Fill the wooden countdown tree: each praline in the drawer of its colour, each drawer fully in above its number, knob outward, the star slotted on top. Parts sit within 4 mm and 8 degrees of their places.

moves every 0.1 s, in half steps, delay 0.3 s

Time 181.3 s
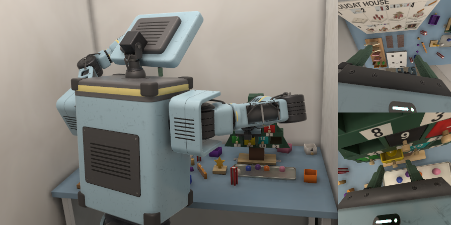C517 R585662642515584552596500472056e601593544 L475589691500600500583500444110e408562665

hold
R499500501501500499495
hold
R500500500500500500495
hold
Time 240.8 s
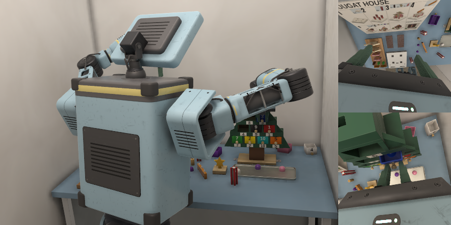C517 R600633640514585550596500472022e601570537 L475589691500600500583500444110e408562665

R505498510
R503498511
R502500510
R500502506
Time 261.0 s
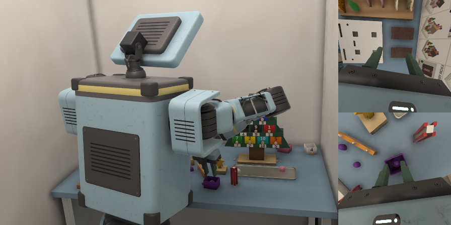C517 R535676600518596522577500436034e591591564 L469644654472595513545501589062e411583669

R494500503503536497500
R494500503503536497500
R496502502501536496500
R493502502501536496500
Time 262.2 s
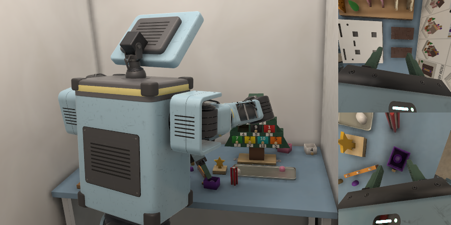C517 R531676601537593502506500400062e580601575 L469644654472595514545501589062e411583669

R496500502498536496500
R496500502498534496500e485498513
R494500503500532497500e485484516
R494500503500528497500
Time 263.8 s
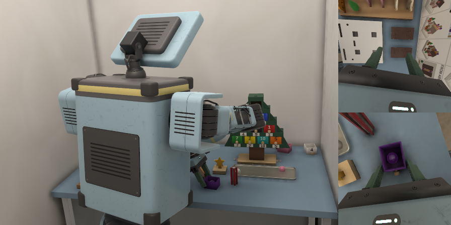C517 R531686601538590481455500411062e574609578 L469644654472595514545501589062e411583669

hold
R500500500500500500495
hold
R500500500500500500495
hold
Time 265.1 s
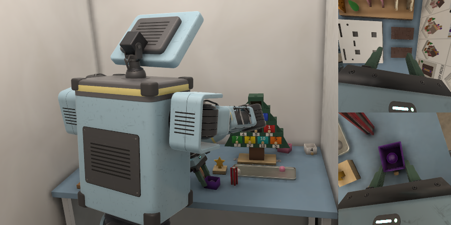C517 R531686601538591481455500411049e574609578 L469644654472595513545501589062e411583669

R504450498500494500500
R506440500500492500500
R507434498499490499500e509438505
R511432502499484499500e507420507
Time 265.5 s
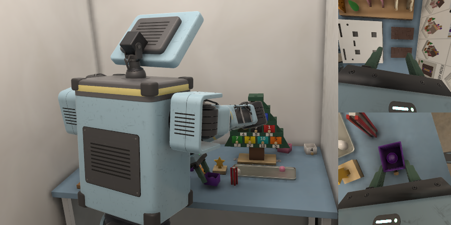C517 R531679600538591483458500409049e576604578 L469644654472595513545501589062e411583669

R517434508499478499500
R530446515500472500500
R540458519500468500500
R544466520500466500500
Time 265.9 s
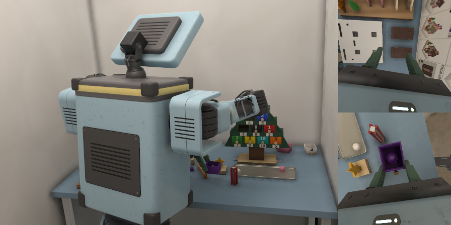C517 R533665601540590487467500405049e578590578 L469644654472595513545501589062e411584669

R543466519500466500500
R540466519499466499500
R539464520500464497500
R539466517501464499500
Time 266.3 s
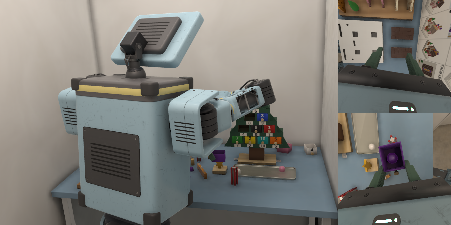C517 R542656604542591496491500400049e585582572 L469644654472595513545501589062e411584669

R543466516500464500500
R544468514500466500500
R543466516500466500500
R539464520500464500500
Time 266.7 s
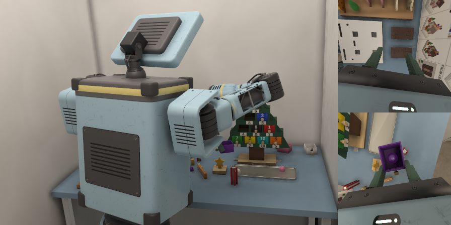C517 R550649608542590508518500402049e590576563 L468644654472595513545501589062e411584669

R537464522500464500500
R540464519501464499500
R543466516501466499500
R543466516500466500500
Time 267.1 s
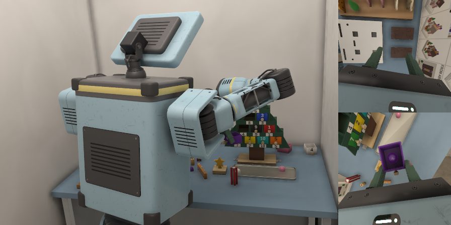C517 R559641612539590519543500410049e596571553 L469644654472595513545501589062e411584669

R542466517500464500500
R537464519500464500500
R537464519500464500500
R539466517500464500500
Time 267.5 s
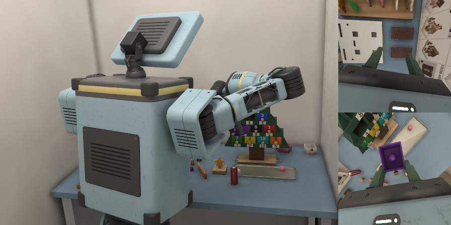C517 R568634616533590528565500424049e600569541 L469644654472595513545501589062e411584669

R540468519501466499500
R539470520501466499500
R539470520500466500500
R536472517500470500500
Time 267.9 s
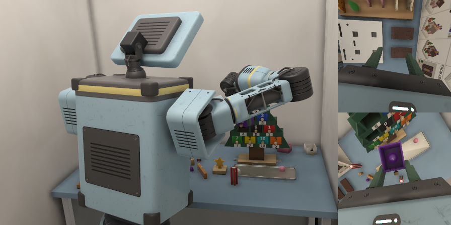C517 R576626619524590536583501444049e602569532 L469644654472595513545501589062e411584669

R533474517500474500500
R528484526500480500500
R525490535501486499500
R518496539501492499500
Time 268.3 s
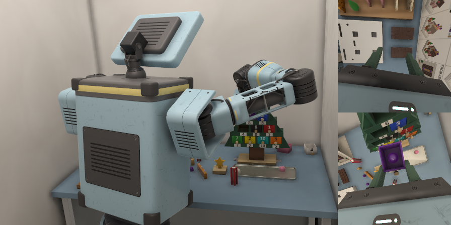C517 R584620623515590541594501465049e603570528 L469644654472595513545501589062e411584669

R512498536
R509500528
R505500521
R503500511
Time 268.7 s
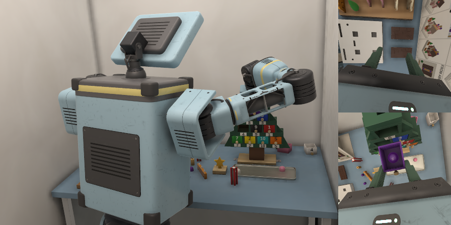C517 R589618631511590542596501474049e602570533 L469644654472595513545501589062e411584669

hold
hold
R500500500
hold
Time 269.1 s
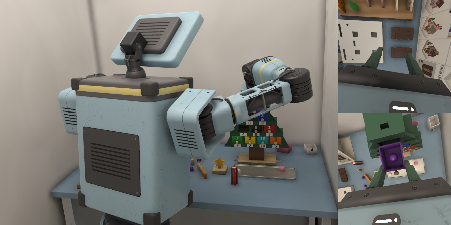C517 R590618634511590542596500474049e602570536 L469644654472595513545501589062e411584669

R500502503
R502502504497500500500
R500502506
hold
R500500503
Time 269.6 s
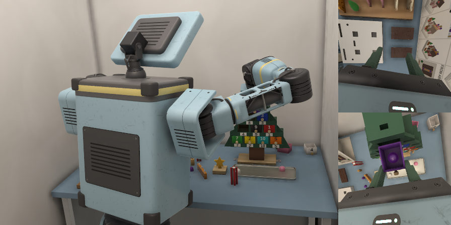C517 R591618635511590542596500474049e602570536 L469644654472595513545501589062e411584669

hold
hold
hold
R500500503
R503500506500498500500
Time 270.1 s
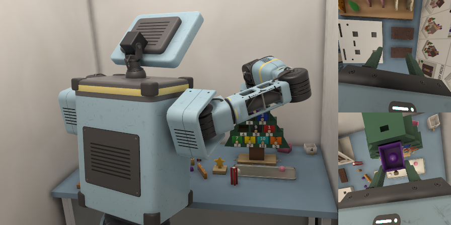C517 R591618635511590541596500474049e601570537 L469644654472595513545501589062e411584669

R503500508
R502498510501500501500
R502500513
R505500513
R505500510
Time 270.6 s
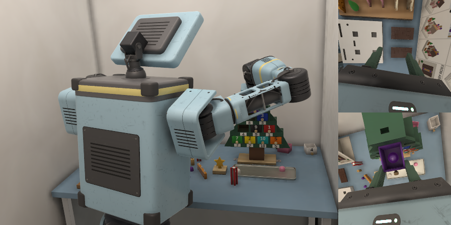C517 R591618637511590541597500474049e601570538 L469644654472595514545501589062e411584669

R503498508
R503500508
R502500510
R503500511
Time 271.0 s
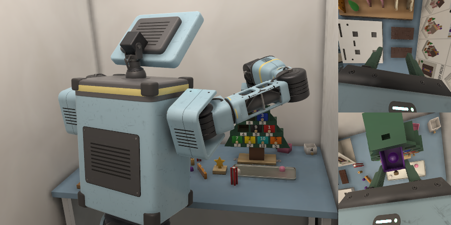C517 R592618639510590542597501474049e601570540 L469644654472595513545501589062e411584669

R503500511
R502500510
R502500510
R503500511
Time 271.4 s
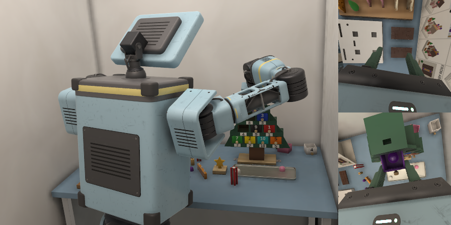C517 R593618641510590542597501474049e600571542 L469644654472595513545501589062e411584669

R505500513e493492510
R502498510
hold
hold
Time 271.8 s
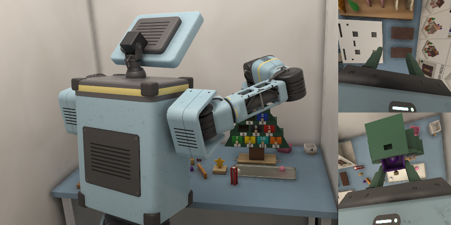C517 R593618644510590542597501474049e599570544 L469644654472595513545501589062e411583669

R500500500
hold
R500500500500500500514
R500500500500500500507
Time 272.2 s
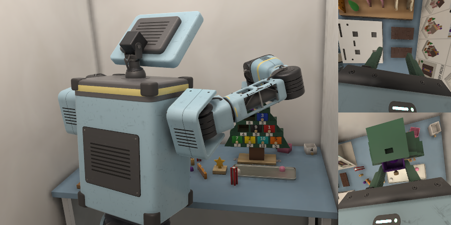C517 R593618645511590542597501474049e599570545 L469644654472595513545501589062e411583669

hold
hold
R500502497501500499500
R497502492504500498500
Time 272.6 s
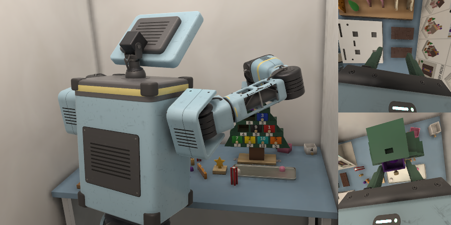C517 R593618645510590542597501474056e599570545 L469644654472595513545501589062e411583669

R495502487507500498500
R497502486508502497500
R497502489508502497500
R497500489507502498500
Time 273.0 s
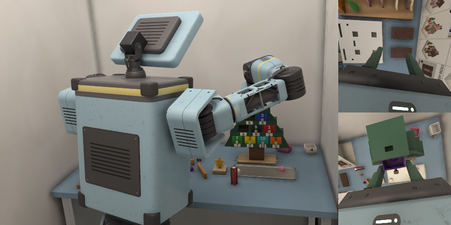C517 R593619643511589544597501474056e600570542 L469644654472595513545501589062e411583669

R498500487507502498500
R495500487506500497500
R498498490504500498500
R498498496
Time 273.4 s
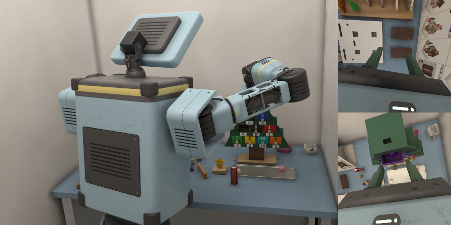C517 R592619640514586549596500473056e601571538 L469644654472595513545501589062e411583669

hold
hold
hold
R500500500500500500495
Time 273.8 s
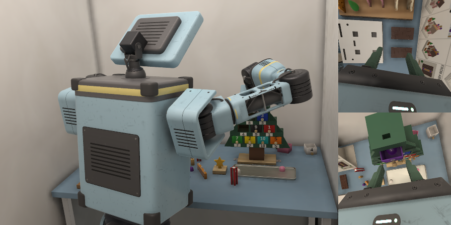C517 R592619639515585551596500473056e602571536 L469644654472595513545501589062e411583669

hold
R500500500500500500495
hold
R500500500500500500495
hold
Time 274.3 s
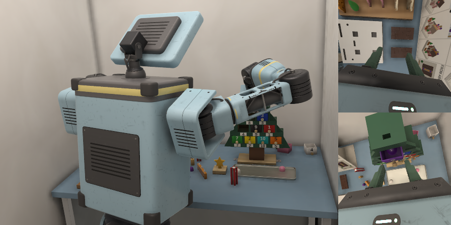C517 R592619639515585551596500473046e602571536 L469644654472595513545501589062e411583669

R500500500500500500495
hold
R500500500500500500495
hold
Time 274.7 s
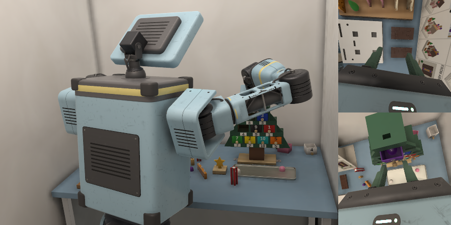C517 R592619639515585551596500473036e602571536 L469644654472595513545501589062e411583669

R500500500500500500495
hold
R500500500500500500496
hold
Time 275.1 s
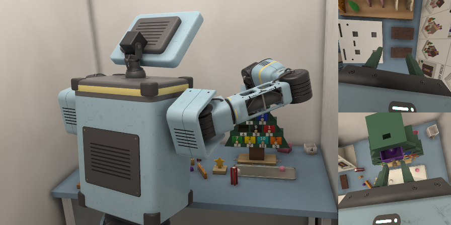C517 R592619639514585551596500473026e602571536 L469644654472595513545501589062e411583669

R503500503
R503500508
R503502511
R503502511
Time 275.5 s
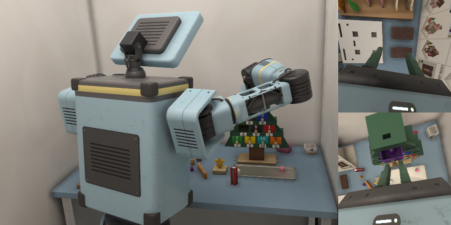C517 R592619639515585551596500473022e602571536 L469644654472595513545501589062e411583669

R503500511
R503498511
R503498511
R503500511
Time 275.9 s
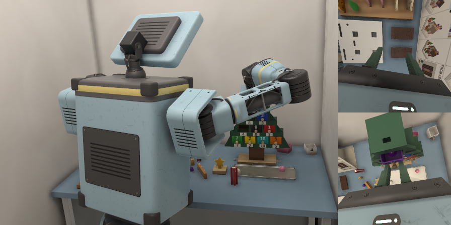C517 R592619641514585551596500473022e601571538 L469644654472595513545501589062e411583669

R503500511
R503500511
R503500508
R502500504
